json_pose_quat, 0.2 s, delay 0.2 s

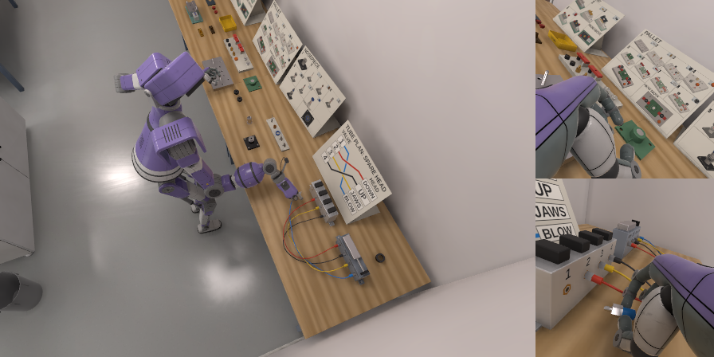R 491 -434 43, 40 -22 -89, 8 -96 27, 1, tips 17 34 106, 22 56 107, 6 45 62, -10 44 55. L 346 355 146, 80 -41 -44, -46 -89 -2, 16, tips 17 -25 106, 17 -69 108, 6 -43 74, -10 -40 66. Base. Camera 85 -970 1514, 18 41 -89, 93 -37 2
{"right": {"position": [0.491, -0.434, 0.043], "rotation": [0.125, 0.970, 0.065, 0.198], "gripper": 0.001, "thumb": [0.017, 0.034, 0.106], "index": [0.022, 0.056, 0.107], "middle": [0.006, 0.045, 0.062], "ring": [-0.010, 0.044, 0.055]}, "left": {"position": [0.346, 0.355, 0.146], "rotation": [0.118, 0.822, -0.205, 0.518], "gripper": 0.016, "thumb": [0.017, -0.025, 0.106], "index": [0.017, -0.069, 0.108], "middle": [0.006, -0.043, 0.074], "ring": [-0.010, -0.040, 0.066]}, "base": [0.000, 0.000, 0.000]}

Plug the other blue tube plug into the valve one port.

{"right": {"position": [0.519, -0.436, 0.039], "rotation": [0.142, 0.970, 0.033, 0.197], "gripper": 0.000, "thumb": [0.020, 0.041, 0.103], "index": [0.020, 0.049, 0.104], "middle": [0.006, 0.045, 0.063]}, "left": {"position": [0.347, 0.355, 0.146], "index": [0.018, -0.069, 0.108], "middle": [0.006, -0.044, 0.074]}}
